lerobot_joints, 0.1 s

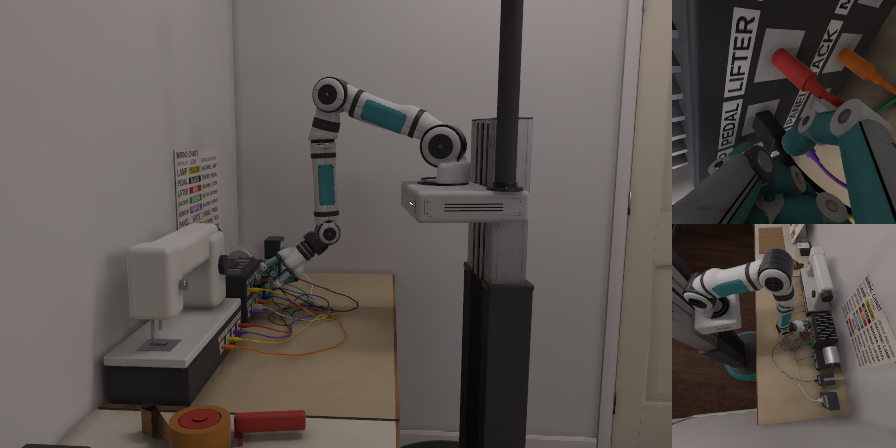R joints 19 60 123 -30 -54 -134, 579 -70 103, 77 16 -62, -56 64 -53, 26, tips 0 26 111, 12 -4 134, -15 -18 78, -9 11 135, -27 -9 146. Torso joints 814. Base. Camera 384 1657 561, -1 -99 -15, -100 1 0
{"j1.pos": 18.9, "j2.pos": 59.6, "j3.pos": 123.1, "j4.pos": -30.0, "j5.pos": -54.0, "j6.pos": -133.8, "grip.pos": 17, "thumb_x.pos": 0.0, "thumb_y.pos": 25.5, "thumb_z.pos": 111.3, "index_x.pos": 11.5, "index_y.pos": -3.9, "index_z.pos": 134.3, "middle_x.pos": -15.3, "middle_y.pos": -18.2, "middle_z.pos": 77.7, "ring_x.pos": -8.5, "ring_y.pos": 11.2, "ring_z.pos": 134.6, "little_x.pos": -27.0, "little_y.pos": -8.8, "little_z.pos": 146.2, "t1.pos": 813.8, "forward.pos": 0.0, "left.pos": 0.0, "turn_left.pos": 0.0}

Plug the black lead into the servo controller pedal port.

{"j1.pos": 19.0, "j2.pos": 59.6, "j3.pos": 123.2, "j4.pos": -30.1, "j5.pos": -54.1, "j6.pos": -133.8, "grip.pos": 19, "thumb_x.pos": 0.0, "thumb_y.pos": 28.3, "thumb_z.pos": 106.7, "index_x.pos": 14.5, "index_y.pos": -4.9, "index_z.pos": 136.3, "middle_x.pos": -14.5, "middle_y.pos": -18.5, "middle_z.pos": 80.5, "ring_x.pos": -10.5, "ring_y.pos": 14.5, "ring_z.pos": 137.4, "little_x.pos": -26.9, "little_y.pos": -8.5, "little_z.pos": 146.1, "t1.pos": 813.8, "forward.pos": 0.1, "left.pos": 0.0, "turn_left.pos": 0.0}
